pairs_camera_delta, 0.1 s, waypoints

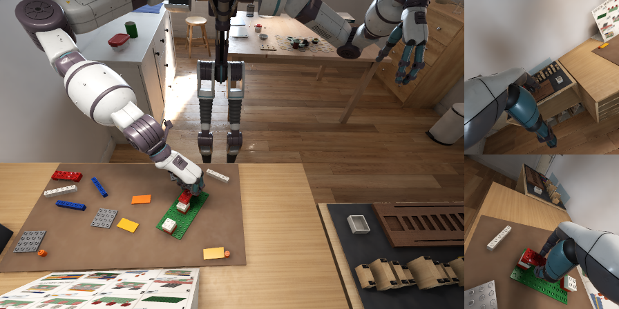R -145 118 776, -6 67 74, 90 37 -25, 14, tips 21 34 153, 23 82 155, 9 55 82. L 531 -292 756, -6 67 74, -6 -75 66, 119, tips 21 13 152, 30 -130 154, 6 -130 154. Base. Camera 748, 6 -67 -74

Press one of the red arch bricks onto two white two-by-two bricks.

R: position x=+0 y=-1 z=-1 rotation rx=+0.1 ry=+0.0 rz=+0.0 grip=+1 thumb thumb_x=+0 thumb_y=-1 thumb_z=+0 index index_x=+0 index_y=+1 index_z=+0 middle middle_x=+0 middle_y=+0 middle_z=+0 | L: position x=+0 y=+1 z=-1 rotation rx=+0.0 ry=+0.0 rz=-0.1 | base forward=+0 left=-1 turn_left=+0.0
